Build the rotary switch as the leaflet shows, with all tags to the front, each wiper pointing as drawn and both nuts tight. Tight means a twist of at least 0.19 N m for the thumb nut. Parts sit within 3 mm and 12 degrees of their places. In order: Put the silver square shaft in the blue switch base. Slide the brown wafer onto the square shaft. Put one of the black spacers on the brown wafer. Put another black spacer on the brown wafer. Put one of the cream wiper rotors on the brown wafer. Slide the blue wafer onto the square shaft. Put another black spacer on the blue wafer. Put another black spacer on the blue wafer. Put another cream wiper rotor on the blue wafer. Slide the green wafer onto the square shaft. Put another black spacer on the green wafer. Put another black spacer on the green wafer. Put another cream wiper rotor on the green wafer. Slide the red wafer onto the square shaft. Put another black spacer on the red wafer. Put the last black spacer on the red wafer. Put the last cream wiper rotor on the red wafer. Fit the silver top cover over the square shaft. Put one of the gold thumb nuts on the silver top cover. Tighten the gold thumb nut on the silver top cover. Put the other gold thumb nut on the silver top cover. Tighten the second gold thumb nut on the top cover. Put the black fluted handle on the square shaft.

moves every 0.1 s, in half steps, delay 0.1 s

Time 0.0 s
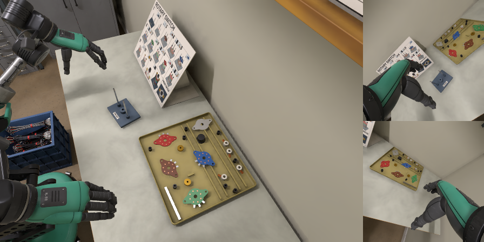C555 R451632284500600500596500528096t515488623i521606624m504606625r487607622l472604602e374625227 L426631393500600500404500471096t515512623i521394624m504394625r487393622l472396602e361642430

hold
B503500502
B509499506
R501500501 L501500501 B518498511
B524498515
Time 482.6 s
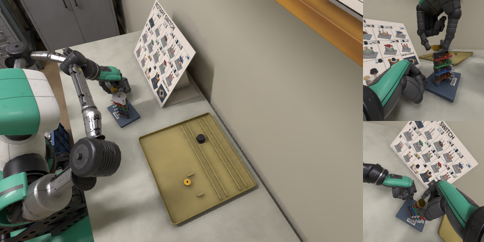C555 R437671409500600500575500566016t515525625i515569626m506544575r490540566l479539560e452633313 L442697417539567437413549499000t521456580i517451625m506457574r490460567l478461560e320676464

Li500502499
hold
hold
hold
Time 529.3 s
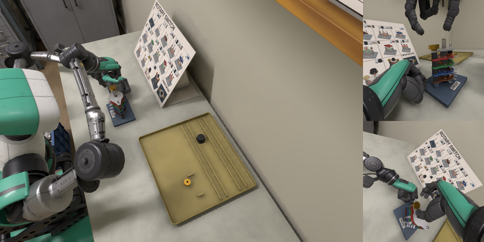C555 R435662411500600500552500585040t515519624i524573625m506575625r490540566l479539559e454635313 L442697416540567437414550499000t521456580i517449625m506457574r490460567l478461560e320676464

Rt500499500
Rt500501500i500499500m500499500
Ri500500501
R503502503t500501500
R503504503 Li499500500
R504508501i500500499
R503510500i500500499
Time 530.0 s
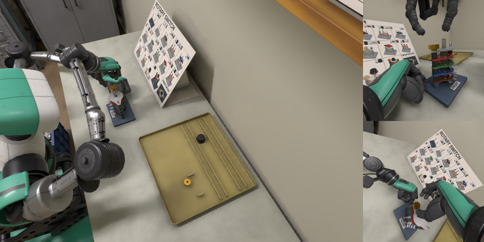C555 R435662411500600500552500585036t515521624i524572626m506573625r490540566l479539559e454635313 L442697416540567437414550499000t521456580i517449626m506457574r490460567l478461560e320676464

R503512500 Li500501499
R504512501 Li500502499
R504512501
R503512503
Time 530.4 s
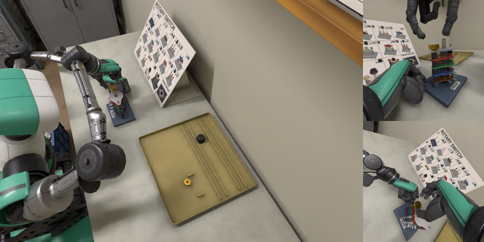C555 R435664411500600500552500585036t515521624i524572625m506573625r490540566l479539559e454636313 L442697416540567437414550499000t521456580i517449625m506457574r490460567l478461560e320676463

R501510501
R503508500
R503506500
hold
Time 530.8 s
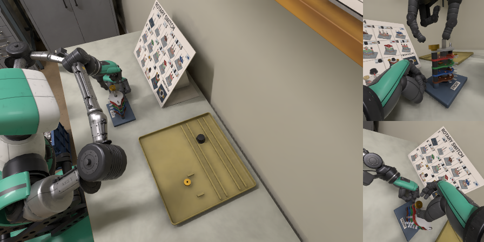C555 R435666411500600500552500585036t515521624i524572625m506573625r490540566l479539559e455637313 L442697416540567437414551499000t521456580i517449625m506457574r490460567l478461560e320676464

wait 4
R503502503
hold
hold
R504502501
hold
Rt500501500i500499500m500498500
R503504500t500502500m500499500
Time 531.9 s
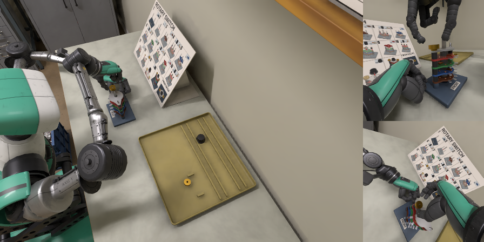C555 R435666411500600500552500585036t515521624i524572625m506573625r490540566l479539559e455637313 L442697416540567437414551499000t521456580i517449625m506457574r490460567l478461560e320676464

R501506499t500507499i500497500m500497499r500500498l500500498
R501508499t499500500i500501500m500499500r499500500l500500501
R503510500t500503500i500499500m500498500l500501500
R503512500t500498500m500500501r500500501l500500501
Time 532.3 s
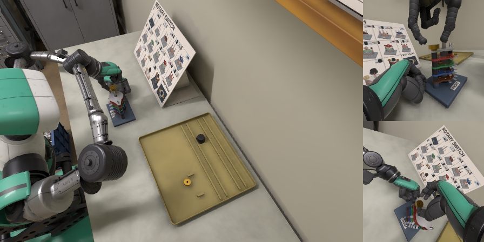C555 R435668411500600500552500585032t515524624i524571625m506570625r490540565l479539559e455638312 L442697416540567437414551499000t521456580i517449625m506457574r490460567l478461560e320676464

R504514498t500499500
R504514498
R503512500
R501510501
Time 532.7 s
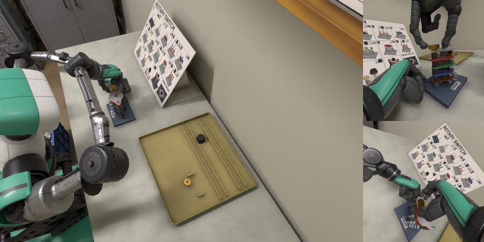C555 R436670410500600500552500585032t515524624i524570625m506570626r490540566l479539559e456639312 L442697416540567437414551499000t521456580i517449625m506457574r490460567l478461560e320676464

R501508501
R501506501
hold
hold
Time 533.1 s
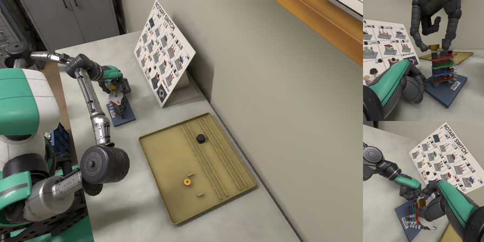C555 R435671410500600500552500585032t515523624i524570625m506570626r490540566l479539559e456639312 L442697416540567437414551499000t521456580i517449625m506457574r490460567l478461560e320676464

Rt500501500i500499500m500497499
Rt500504500i500496500m500494499
R504500501
Rt500504500i500496500m500496500
Rt500503500i500496500m500496500
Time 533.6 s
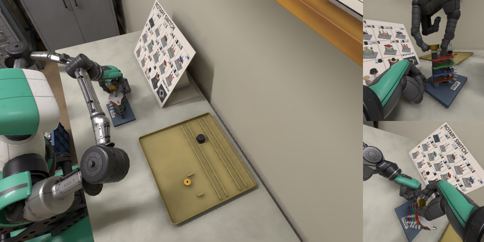C555 R436671410500600500552500585023t515527624i524566625m506564625r490540566l479539559e456639312 L442697416540567437414551499000t521456580i517449625m506457574r490460567l478461560e320676464

Rt500503500i500496500m500496500
Rt500504500i500496500m500496500
Rt500499500i500495500m500495500
Ri500495500m500496500
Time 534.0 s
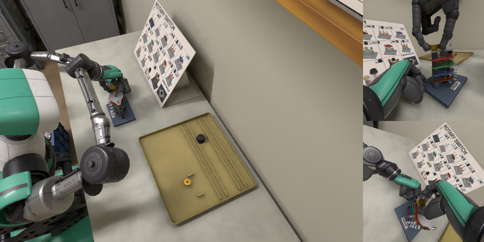C555 R436671410500600500552500585018t515529624i524563625m506561625r490540566l479539560e456639312 L442697416540567437414551499000t521456580i517449625m506457574r490460567l478461560e320676464

Rt500503499i499499499m500499499
Rt501516496i498494498m500495497r500500498l500500498
Rt502526492i498490496m500490495r500500497l501500497
Rt502528490i498488496m499488495 Li499501499
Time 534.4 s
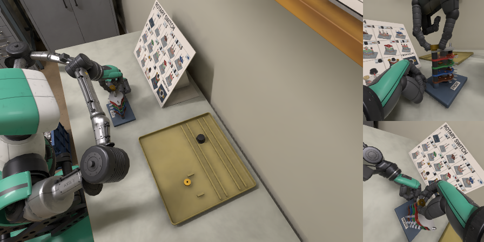C555 R436671410500600500552500585013t516532624i523560625m506559624r490540565l479539559e456639312 L442697416540567437414551499000t521456580i517449625m506457574r490460567l478461560e320676464

Ri498488496m499488495r500500497l501501497
Rm499487494r500500497
Rl500500498
Rr500500497l500500498
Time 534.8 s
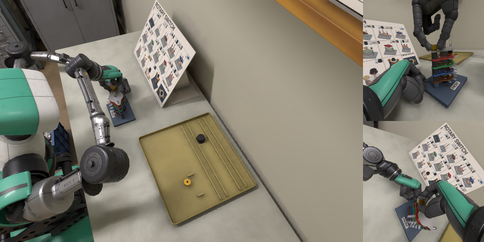C555 R435671410500600500552500585008t517535624i523557624m505558624r490540561l479540555e456639312 L442697416540567437414551499000t521456580i517449625m506457574r490460567l478461560e320676464

hold
R504500501500506500500t500521491i498491496m500489494r500501497l500501498
R506500503500514500500t500520492m500489495l500501498
R506500500500520500500i498492497
R506502500500520500500t500520492i499493497r499501498e487482505
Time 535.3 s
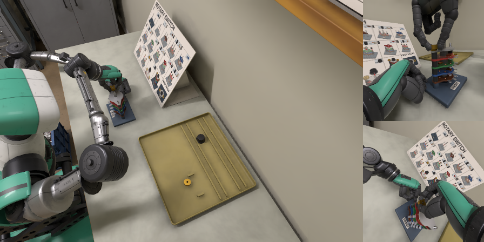C555 R435671410500600500557500582008t516535624i523557624m505558624r490541558l479540552e456638312 L442697416540567437414551499000t521456580i517449625m506457574r490460567l478461560e320676464

R506502500500520500500l500501499
R504502501500522500500
R504502501499522501500t502519493i498494498r500501499l499501499
R506502500499520501500 Li500502499
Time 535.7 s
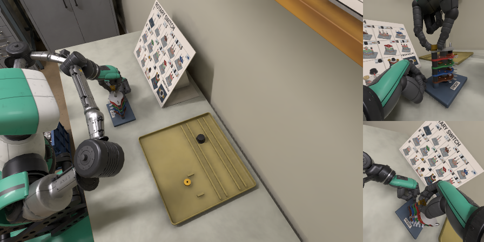C555 R435671411500600500570500572008t513535623i524556624m505559625r490542556l479542551e453635315 L442697416540567437414551499000t521456580i517449625m506457574r490460567l478461560e320676464

R506500500500520500500
R507500501500520500500t503520492i498492497m501488495 L503518497
R507502501500520500500
R507502501500520500500t503521492m500488495
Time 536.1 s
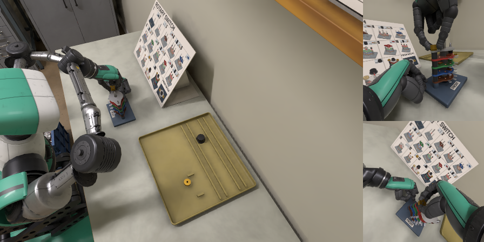C555 R435671411500600501579500562009t515534624i523557624m506559625r490543556l478542550e451633317 L442697416540567437414551499000t521456580i517449625m506457574r490460567l478461560e321676464

R506502500499520499500
R506502500497520500500 Li500503499
R506502500499520501500
R506502500500520500500
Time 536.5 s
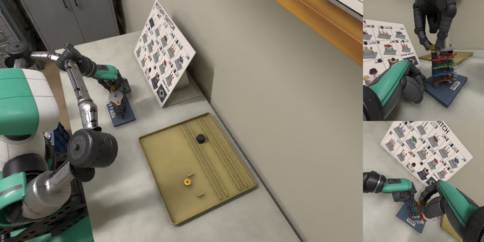C555 R435671411500600500586500552008t515534624i523556624m506559625r490543555l478542551e449632319 L442697416540566437414551499000t521456580i517448626m506457574r490460567l478461560e321676464

R504502501500522500500
R504502501500522500500e485488513
R504504498499520501500e485488510 Li500504498
R504504498499520501500
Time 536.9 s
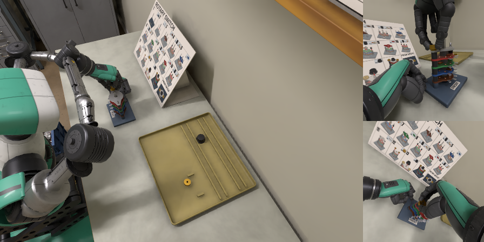C555 R435671411500600500592500539008t513534624i523555624m506559626r490543555l477542551e446630322 L442697416540567437414551499000t521456580i517448626m506457574r490460567l478461560e321676464

R504504498500514500500t506521492i499494498m499486494 L503520497
hold
hold
Rt503521492i499493497m500487494
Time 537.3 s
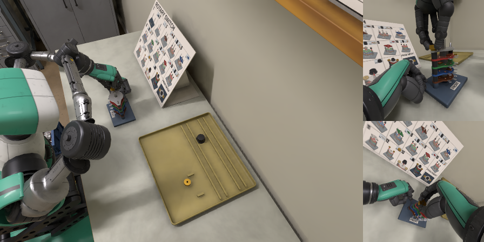C555 R435671411501600501595499532008t515535624i523556624m505559626r490543555l478542551e444629323 L442697416540566437414551499000t521456580i517449625m506457574r490460567l478461560e321676464

Rm501488495
Rt501521492
Li500504498
Rm499487494 L501518499
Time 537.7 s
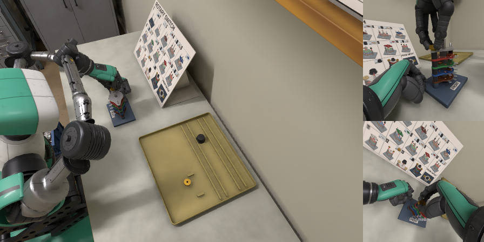C555 R435671411501600501595499532008t516535624i524556624m507559626r490543555l477542551e444629323 L442697416540566437414551499000t521456580i517449625m506457574r490460567l478461560e321676464

hold
R504506501499500501500
hold
Ri498493498
hold
